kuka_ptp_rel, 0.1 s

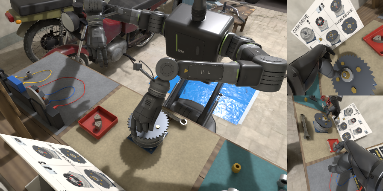R joints 120 65 -77 111 105 -77 5, 476 -231 192, 0 0 -100, 71 70 0, 59, tips 15 10 124, 24 83 125, 6 84 125, -10 40 66, -21 39 59. L joints 124 27 -100 89 76 -72 64, 626 88 128, 0 0 -100, -100 2 1, 42, tips 15 -10 124, 15 -89 126, 6 -44 74, -10 -40 66, -21 -39 59. Torso joints 147. Base. Camera 976 347 713, -57 -42 -70, -59 81 0

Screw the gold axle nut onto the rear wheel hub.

R: PTP_REL {A1 0.11, A2 -0.03, A3 0.04, A4 0.04, A5 0.02, A6 -0.08, A7 0.09}
L: PTP_REL {A1 -0.07, A2 -0.72, A3 0.15, A4 -0.83, A5 0.07, A6 -0.06, A7 -0.12}
L: GRIP(34.6)
